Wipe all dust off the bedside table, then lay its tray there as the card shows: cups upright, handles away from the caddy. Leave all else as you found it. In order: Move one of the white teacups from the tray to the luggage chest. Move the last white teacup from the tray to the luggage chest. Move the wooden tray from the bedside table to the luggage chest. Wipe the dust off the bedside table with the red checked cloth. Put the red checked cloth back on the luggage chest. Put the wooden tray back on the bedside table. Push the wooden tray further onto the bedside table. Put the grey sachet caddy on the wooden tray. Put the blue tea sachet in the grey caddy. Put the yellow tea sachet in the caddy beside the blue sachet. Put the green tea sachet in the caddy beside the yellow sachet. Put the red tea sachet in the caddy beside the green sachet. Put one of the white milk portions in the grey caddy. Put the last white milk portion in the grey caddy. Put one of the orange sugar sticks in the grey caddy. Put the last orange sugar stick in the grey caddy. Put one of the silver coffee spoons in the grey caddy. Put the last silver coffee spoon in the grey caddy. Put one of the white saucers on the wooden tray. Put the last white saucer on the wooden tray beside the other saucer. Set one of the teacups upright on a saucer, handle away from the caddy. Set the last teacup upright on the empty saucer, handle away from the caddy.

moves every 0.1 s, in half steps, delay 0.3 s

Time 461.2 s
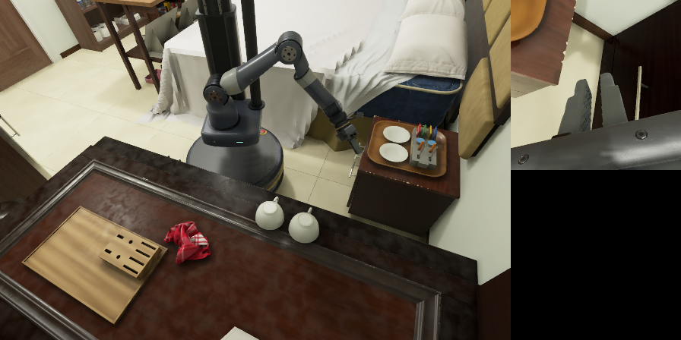C549 R595727458546563437501429429013e519621502

R449484442512542484500
R449484444510542483500
R449486444509542482500
R452486444506542482500
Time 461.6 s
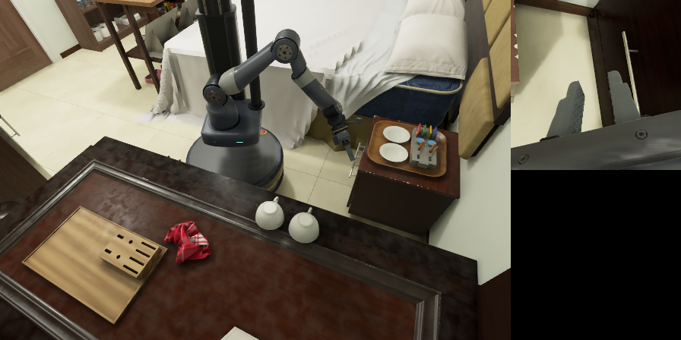C549 R584724446533566432471439427028e515617496

R453484442504542481500
R452486444503542480500
R449486444503542480500
R449486444500542480500
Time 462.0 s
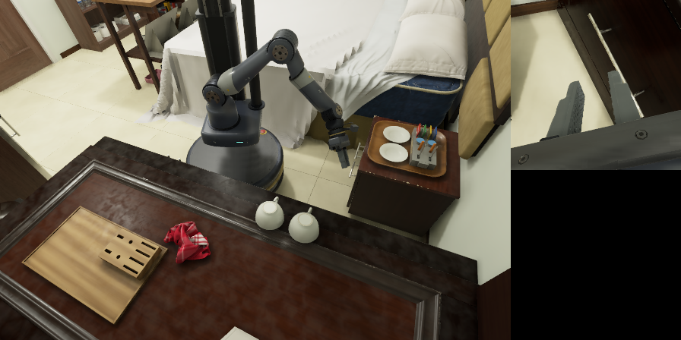C549 R574721433520567429442450436028e512615491

R449484444500542480500
R451484446497540480500
R452482447496540479500
R454484445494542481500
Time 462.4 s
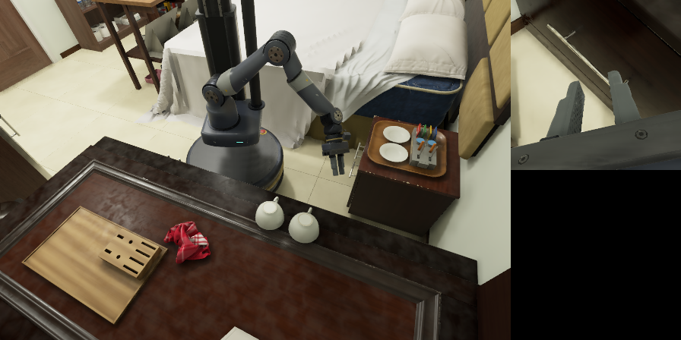C549 R563718421507567426418462458028e509614485

R454482445492542481500
R452482447492540481500
R451482448490540483500
R448482449488542483500
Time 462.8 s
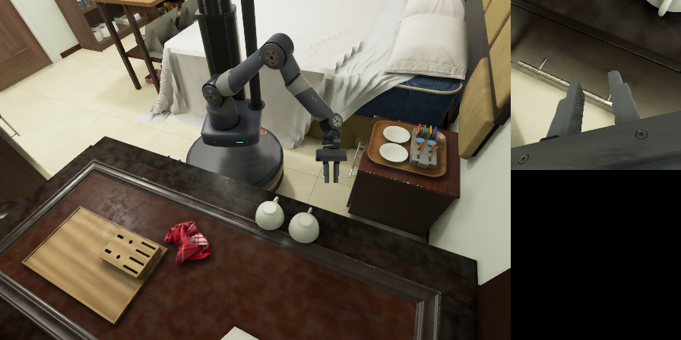C549 R553715409493565424404475487028e506614479

R449484452486540485500
R455486456488534489500
R465488464490528490500
R474492475492520491500
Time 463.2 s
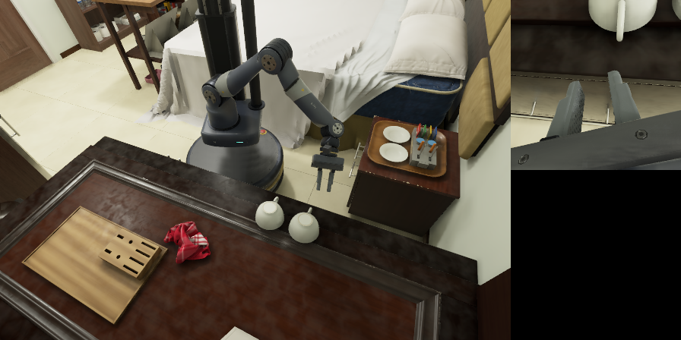C549 R543711397478561424402489519028e504615473

R482492484494514495500
R492494491
R497498498500502500500
hold
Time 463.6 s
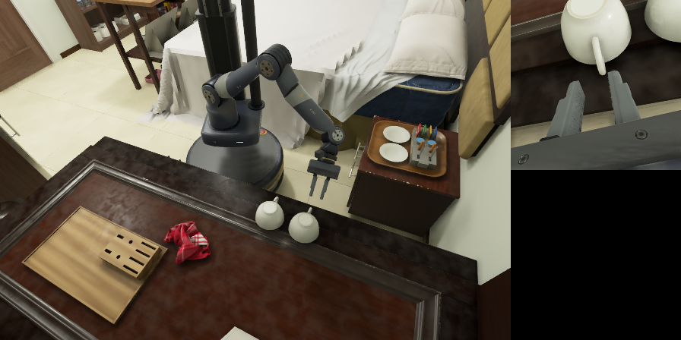C549 R534709388466558426409499541028e503618468

R499498502
hold
hold
hold
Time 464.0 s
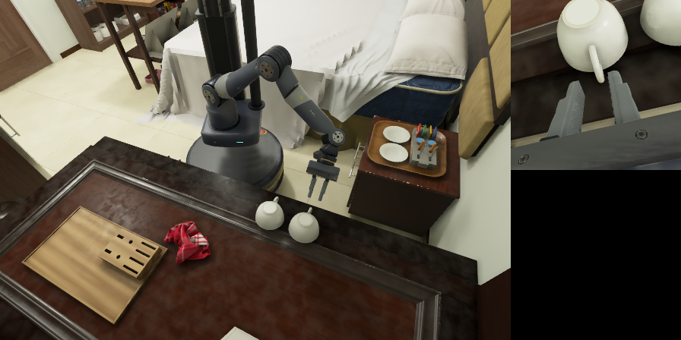C549 R534708388465558426410500543028e503618468

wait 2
R500500500494500501500
R500504500489500504500
R497508500483500510500
R496510499477500510500
R495510496473500512500
R495512496471502516500
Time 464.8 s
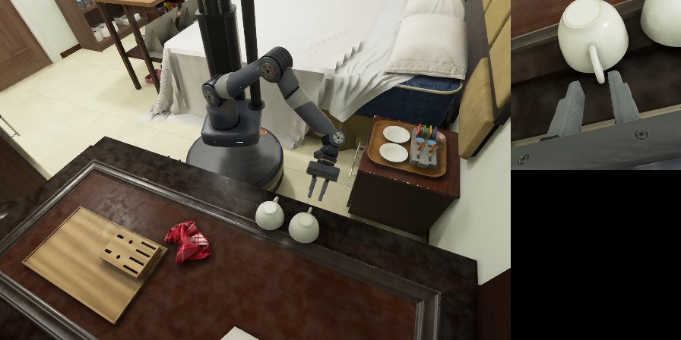C549 R534709388464553423410500543028e504619468

R497512498469502514500
R498512499468500516500
R498510499468500516500
R498512499469500514500
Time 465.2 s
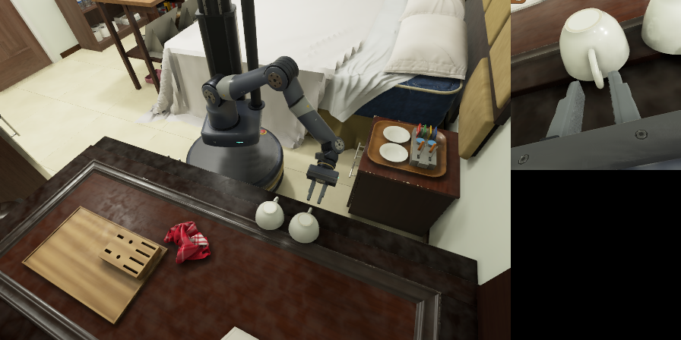C549 R533712387458529414410500544028e511631467

R497512500469500514500
R496510499472500514500
R489506484480500510500
R481502468489500504500
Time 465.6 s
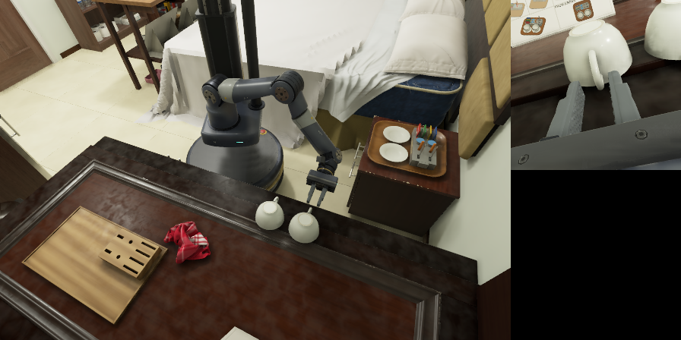C549 R533715386456507410410500544028e515641466

R481500466496500502500
R486500472
R490498483
R495498494500500500472
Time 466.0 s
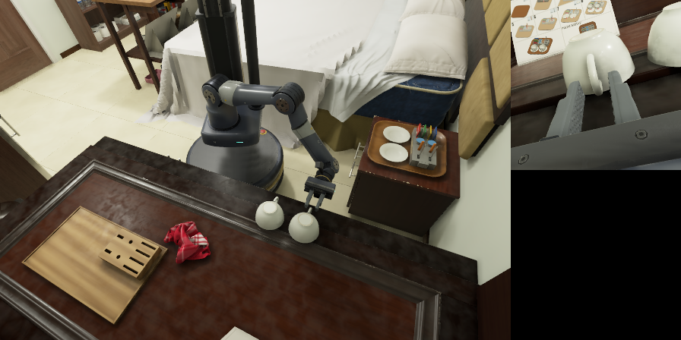C549 R530716381456493410410500544028e515652462

R498498499
R498498499
hold
hold
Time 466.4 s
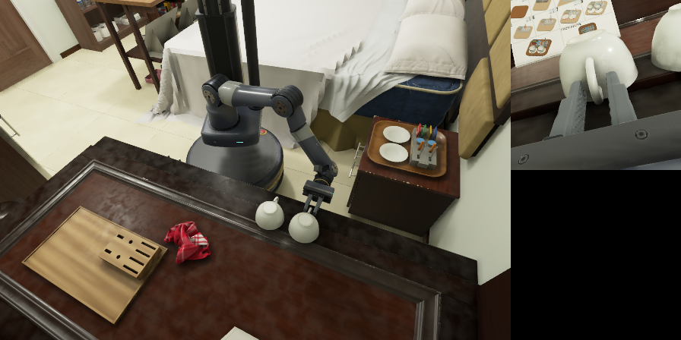C549 R529716379456493410410499544019e514652460

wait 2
R499488502
R499474502
R502456507
R505446514
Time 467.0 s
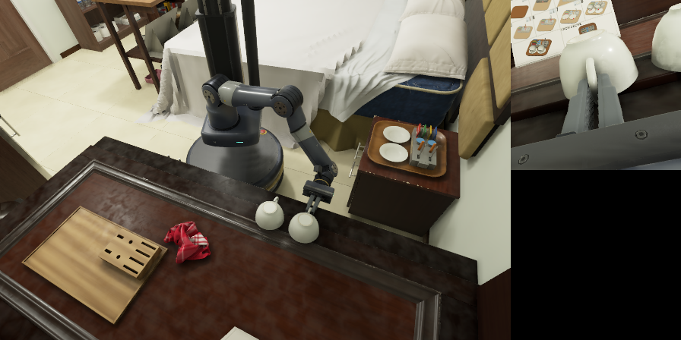C549 R529716379456493410410499544008e514651460

R507442518
R510446517
R508458513
R503472510
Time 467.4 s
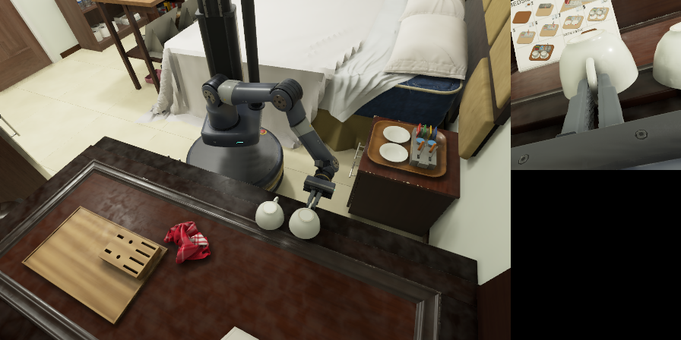C549 R529709380456494410410499544008e513645462

R501484506
R500492503
R499498502497500500500
hold
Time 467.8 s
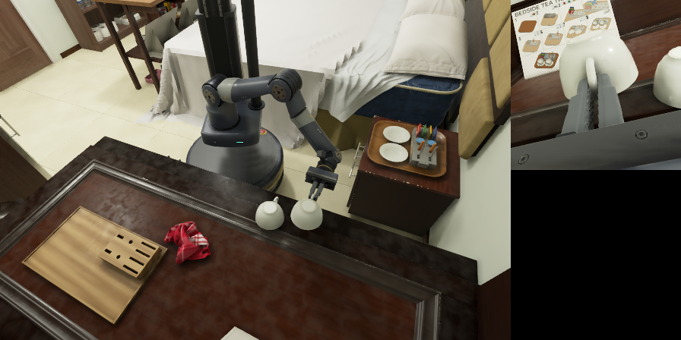C549 R531700383456494410410499544008e513638465

R500498503
R507500508501496506500
R512502517504494511500
R523502530507492518500
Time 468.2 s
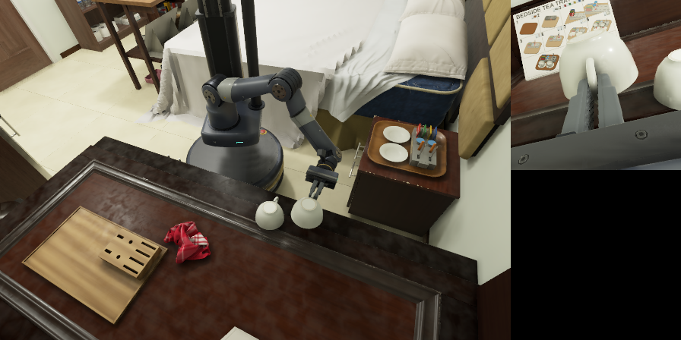C549 R531699383456493410410500544008e513638465

R533506540509490524500
R539508544511486528500
R541508546512486531500
R544508548510486533500
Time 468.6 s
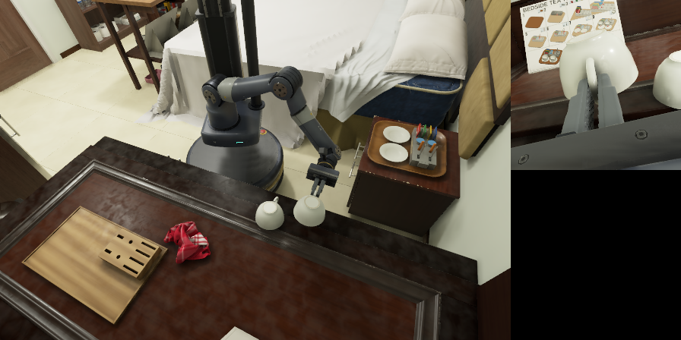C549 R534700387460493408409491540008e514637467

R546510549510484533500
R546510549509484534500
R544510548508484533500
R545510546506484535500
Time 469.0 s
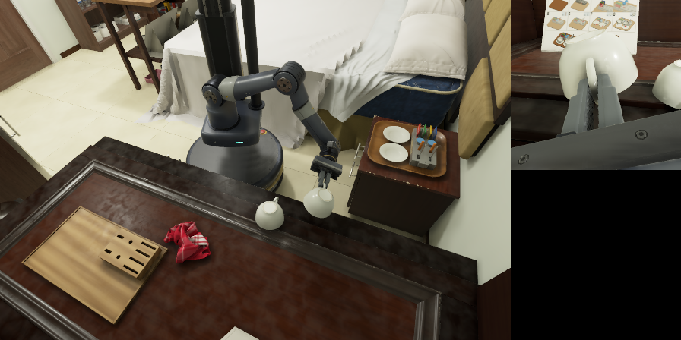C549 R543702397472493404410467529008e517636474

R544508545505486534500
R544508545503486532500
R546508549502484534500
R544508551502484534500
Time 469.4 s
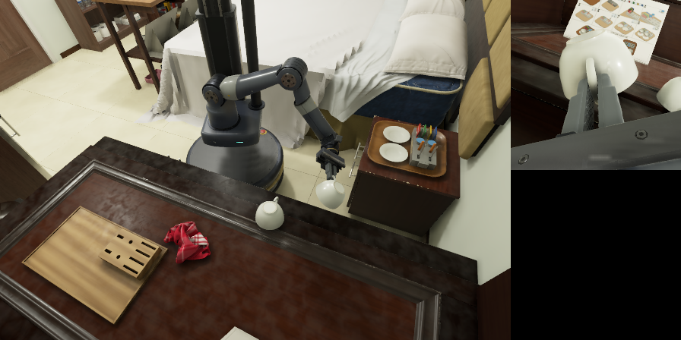C549 R554705408487494401421440514008e521637483

R543508550502484534500
R543508550499484534500
R544508551498484533500
R544508551496484535500
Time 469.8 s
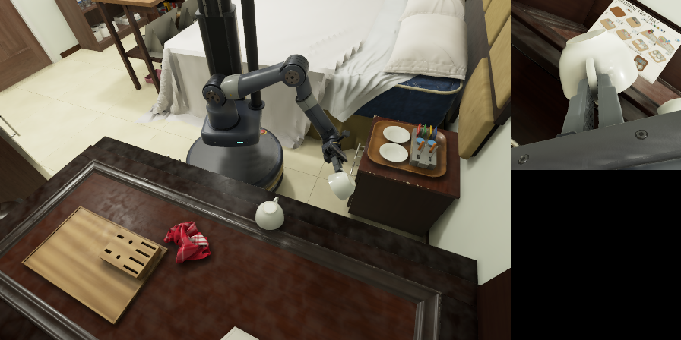C549 R563707418499495400435424505008e523637488

R544508551496484535500
R543508550495484534500
R542506547493484532500
R543508550493484532500
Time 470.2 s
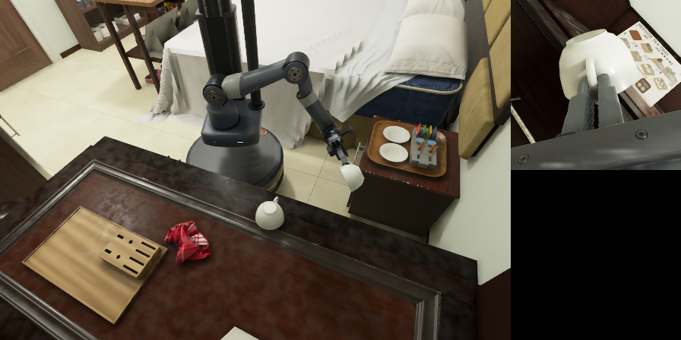C549 R573710429512495401457410499008e526638495

R543508550490484533500
R543510550490484533500
R542510551490484533500
R542510551489484532500
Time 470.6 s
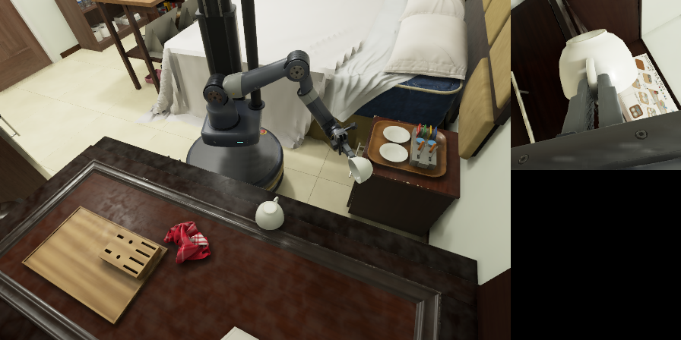C549 R582712440525496403482402499008e527640502

R544512551487482530500
R544510551486482529500
R543506552484484531500
R543506552484484531500
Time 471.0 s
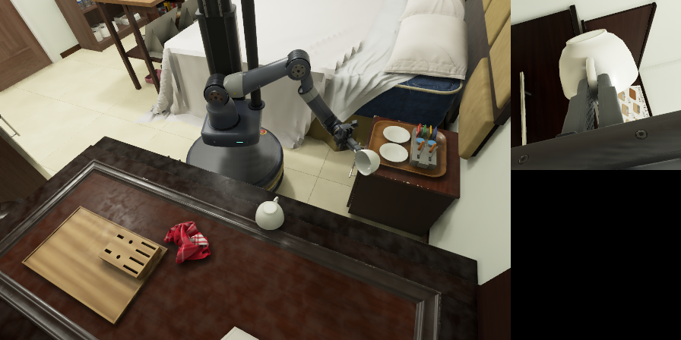C549 R592715451537497407507400506008e528642508

R543506552483484530500
R543508550481484528500
R544508551482482527500
R543508550482482527500
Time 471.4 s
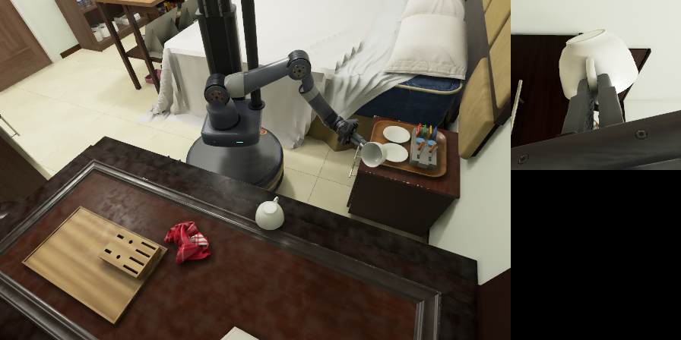C549 R601717463549497413528406519008e529645513

R542508551480482527500
R542508551478484526500
R542508551478484526500
R542508551476482525500
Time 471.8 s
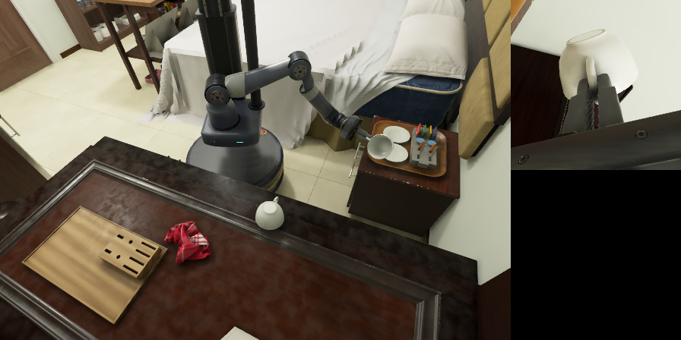C549 R611719474561498421544417536008e530649518

R543508550475482524500
R542510551476484522500
R542510554476482522500
R543510552474482521500
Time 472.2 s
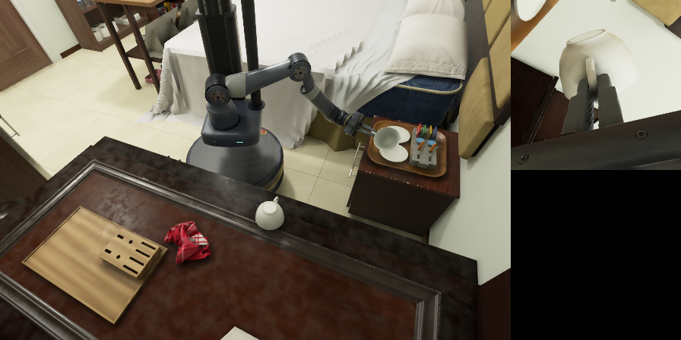C549 R620721485571499429553435554008e531653522

R540510550473482520500
R540508553473482520500
R540508550473482520500
R540508550471484518500
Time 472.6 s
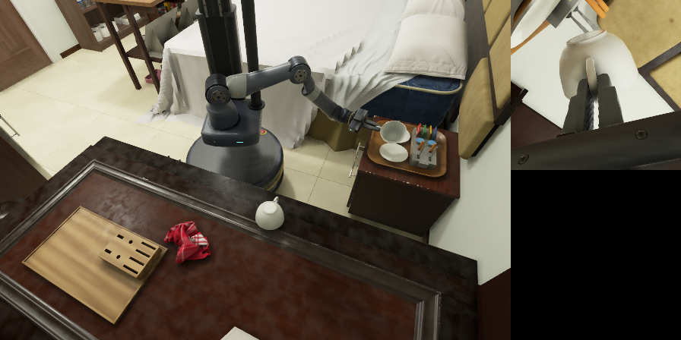C549 R629724496579499439555456571008e531658525

R540508550471484516500
R537510548472484514500
R532516541476486512500
R521524526485490506500
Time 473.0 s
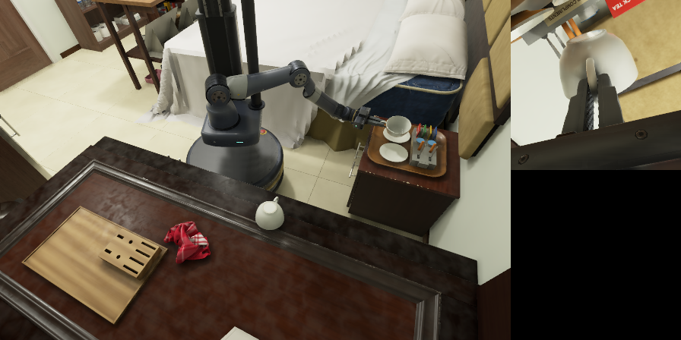C549 R638727508586500450549481585008e531665528

R509530512
R502520501
R500506500500500500500
R498496499
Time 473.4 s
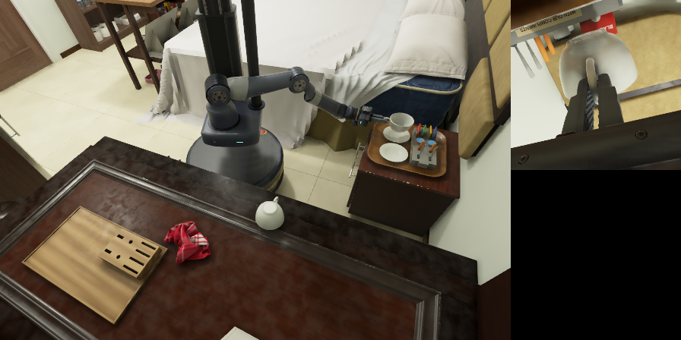C549 R646732517591500459541500591008e530676529

hold
hold
hold
hold
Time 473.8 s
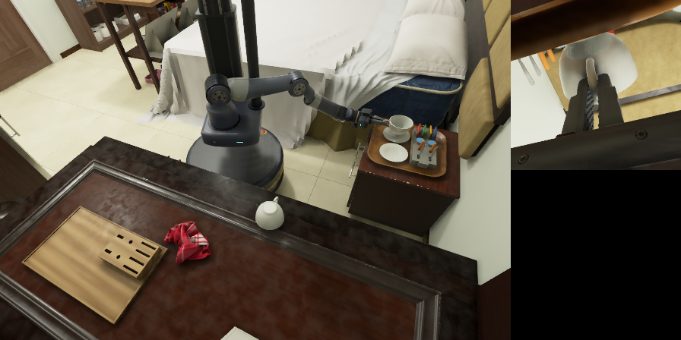C549 R646734517591501459541501591008e530677529

hold
R500498497
R500498497500500497500
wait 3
R498510496
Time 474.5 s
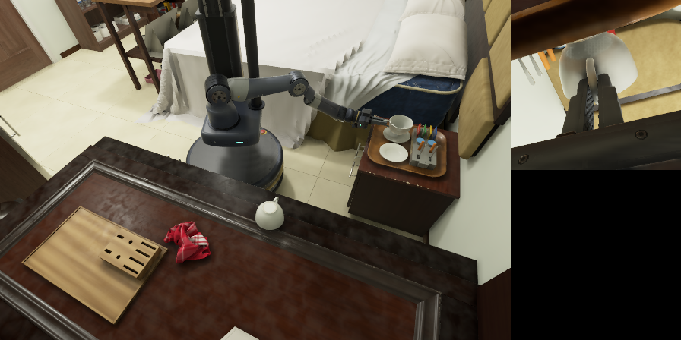C549 R646734517591500459541500591008e530677529

R498524493
R498530493
R498524496501498498500
R498512499
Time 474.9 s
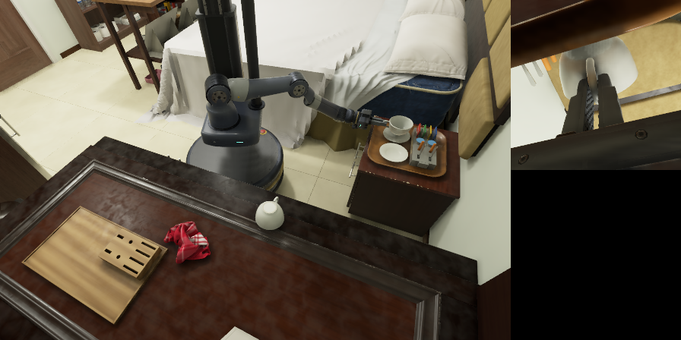C549 R646736516591500459541500591008e530678529

R500504500500500500518
hold
R498500499
hold
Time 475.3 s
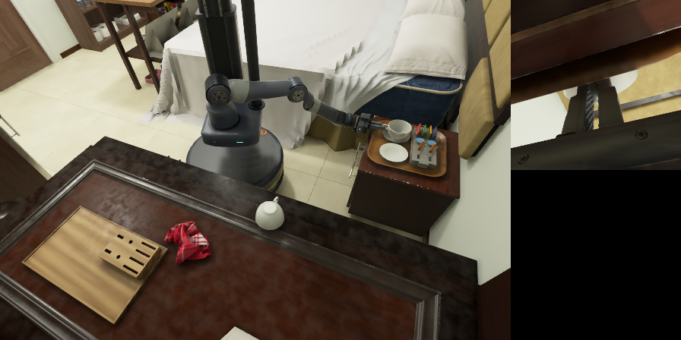C549 R646740515591500460540500591008e529684528

R498500499
hold
hold
hold
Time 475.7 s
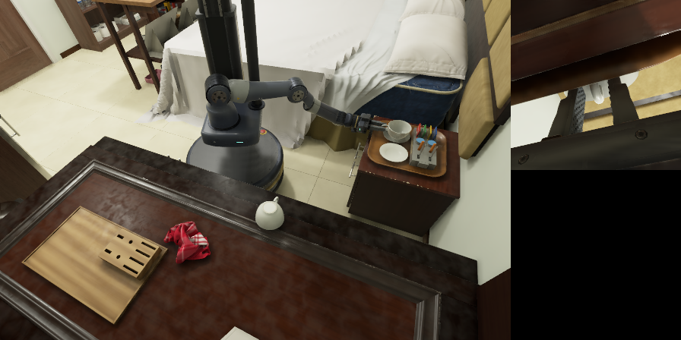C549 R646741515591500459541500591026e529685528

hold
R481498508
R462494517
R449480524
R439466522503502500500
R431452508510506497500
